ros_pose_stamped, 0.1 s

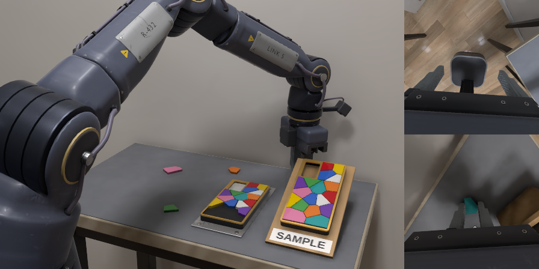R 287 -716 22, 1 0 -100, -100 3 -1, 25. L 446 -8 251, 0 0 -100, 0 -100 0, 110. Base. Camera -485 -191 437, 88 -35 -33, -37 -93 0
right_pose: {position: {x: 0.2868, y: -0.7163, z: 0.0218}, orientation: {x: -0.696, y: 0.718, z: -0.004, w: 0.002}}
right_gripper: {position: 0.0246}
left_pose: {position: {x: 0.4459, y: -0.0078, z: 0.2506}, orientation: {x: -1.000, y: 0.000, z: 0.001, w: 0.001}}
left_gripper: {position: 0.1100}
base: {forward: 0.0000, left: 0.0000, turn_left: 0.000}

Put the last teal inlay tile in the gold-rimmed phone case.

right_pose: {position: {x: 0.2863, y: -0.6933, z: 0.0386}, orientation: {x: -0.769, y: 0.639, z: -0.006, w: -0.002}}
right_gripper: {position: 0.0193}
left_pose: {position: {x: 0.4457, y: -0.0076, z: 0.2507}, orientation: {x: -1.000, y: 0.000, z: 0.000, w: 0.000}}
